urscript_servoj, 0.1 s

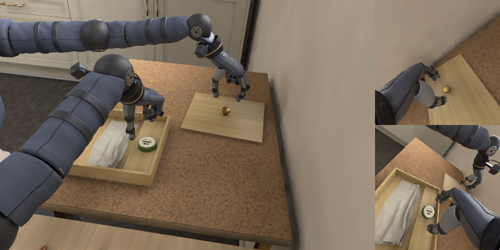R joints 93 46 -77 106 95 -67 2, 518 -95 101, 0 0 -100, 52 86 0, 67, tips 15 5 125, 23 88 126, 6 88 126, -10 40 66, -21 39 60. L joints 90 -1 -59 25 58 -66 6, 784 61 80, 0 0 -100, -96 28 0, 52, tips 15 -14 125, 24 -81 125, 6 -81 125, -10 -41 66, -21 -39 60. Torso joints 502. Base. Camera 529 -694 557, 14 78 -61, 99 -14 5
servoj([1.6254, 0.7946, -1.3514, 1.8436, 1.6566, -1.1618, 0.0402]) # right
rq_move(76) # right
set_thumb([0.015, 0.005, 0.125]) # right
set_index([0.023, 0.088, 0.126]) # right
set_middle([0.006, 0.088, 0.126]) # right
set_ring([-0.010, 0.040, 0.066]) # right
set_little([-0.021, 0.039, 0.060]) # right
servoj([1.5792, -0.0122, -1.0275, 0.4306, 1.0067, -1.1536, 0.1106]) # left
rq_move(118) # left
set_thumb([0.015, -0.014, 0.125]) # left
set_index([0.024, -0.081, 0.125]) # left
set_middle([0.006, -0.081, 0.125]) # left
set_ring([-0.010, -0.041, 0.066]) # left
set_little([-0.021, -0.039, 0.060]) # left
set_torso([0.502])
set_base([0.000, 0.000, 0.0000])

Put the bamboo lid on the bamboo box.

servoj([1.6496, 0.8349, -1.3369, 1.8906, 1.6540, -1.1865, 0.1042]) # right
set_index([0.023, 0.089, 0.126]) # right
servoj([1.5696, -0.0073, -1.0287, 0.4391, 1.0039, -1.1484, 0.1135]) # left
set_index([0.024, -0.081, 0.126]) # left
set_torso([0.503])
set_base([0.000, 0.000, 0.0002])
